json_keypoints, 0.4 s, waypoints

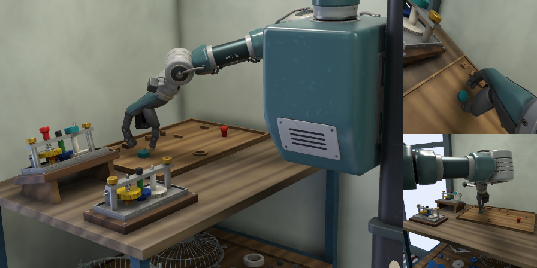R 684 -181 46, 0 0 -100, 97 26 0, 41, tips 15 19 124, 24 76 126, 6 76 125, -10 40 66, -21 39 59. Camera -474 955 518, 62 -73 -27, -77 -64 -3
{"arm": {"points": [683.9, -180.8, 165.6, 654.5, -188.9, 45.5, 713.9, -173.1, 45.6], "thumb": [15.2, 19.2, 124.3], "index": [23.9, 75.7, 125.6], "middle": [6.3, 75.6, 125.2], "ring": [-10.0, 40.2, 65.9], "little": [-21.3, 39.0, 59.3]}}

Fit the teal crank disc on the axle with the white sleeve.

{"arm": {"points": [683.8, -181.2, 142.9, 653.7, -189.5, 22.9, 714.8, -173.3, 23.0], "thumb": [15.2, 17.3, 124.3], "index": [23.9, 75.5, 125.6], "middle": [6.3, 75.8, 125.2], "ring": [-10.0, 40.3, 66.0], "little": [-21.2, 39.1, 60.2]}}
